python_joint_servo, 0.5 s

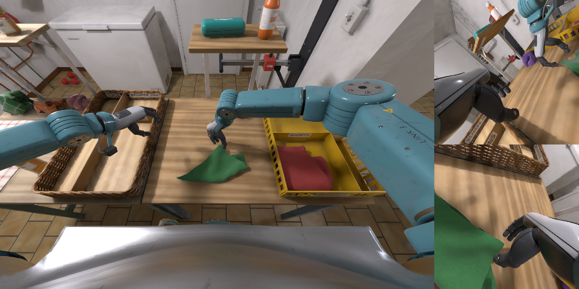R joints 84 13 -104 82 72 -60 36, 464 -9 64, -29 -25 -92, 71 59 -38, 45, tips 15 17 124, 21 77 125, 4 77 125. L joints 55 76 -71 121 46 -23 29, 473 244 163, 28 -20 -94, -77 54 -35, 41, tips 15 -19 124, 21 -75 125, 4 -75 125. Torso joints 340. Base. Head 0 57. Camera 127 1 582, 54 0 -84, 0 -100 0
right.servo_j([1.473, 0.219, -1.814, 1.433, 1.254, -1.054, 0.630])
right.gripper.move(0.045)
right.move_thumb(0.015, 0.017, 0.124)
right.move_index(0.021, 0.077, 0.125)
right.move_middle(0.004, 0.077, 0.125)
left.servo_j([0.966, 1.318, -1.246, 2.112, 0.805, -0.393, 0.506])
left.gripper.move(0.041)
left.move_thumb(0.015, -0.019, 0.124)
left.move_index(0.021, -0.075, 0.125)
left.move_middle(0.004, -0.075, 0.125)
torso.move(0.340)
base.move(0.000, 0.000, 0.000)
head.move(0.001, 1.000)

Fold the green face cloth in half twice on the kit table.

right.servo_j([1.411, 0.205, -1.833, 1.383, 1.205, -1.006, 0.623])
left.servo_j([0.966, 1.319, -1.246, 2.112, 0.805, -0.392, 0.506])
left.gripper.move(0.040)
left.move_index(0.021, -0.074, 0.125)
